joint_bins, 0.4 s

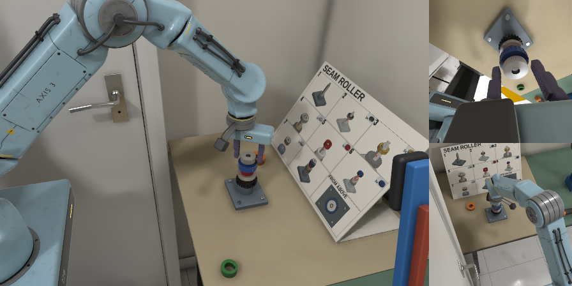R joints -10 43 6 91 -20 54 -53, 609 137 135, 0 0 -100, 84 -54 0, 48. Torso joints 542. Base. Camera 384 -504 668, 20 78 -60, 97 -24 0

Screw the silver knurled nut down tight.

148 127 153 134 104 127 45 170 128 128 128 128
